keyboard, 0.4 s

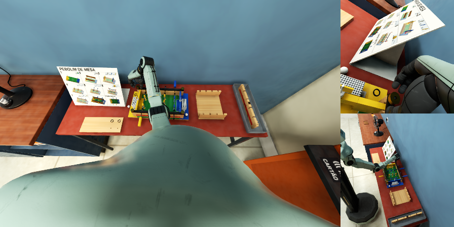R -261 698 618, 1 100 0, -94 0 33, 40, tips 20 27 149, 30 86 150, 8 86 150, -13 49 79. Base. Head 10 62. Camera 807, 0 88 47, 100 0 0

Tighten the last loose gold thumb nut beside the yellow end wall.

> q21 x22 thumb 0 13 0 index 0 -9 0 middle 0 -14 0
